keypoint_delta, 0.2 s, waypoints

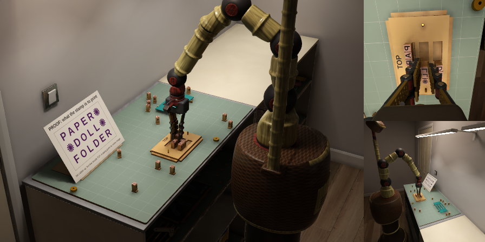R -18 1242 1978, 1 100 0, 87 -1 -50, 15. Base. Camera 2228, 0 51 86, 100 0 0

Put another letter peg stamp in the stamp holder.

R500502498504501498494501504 B500500500
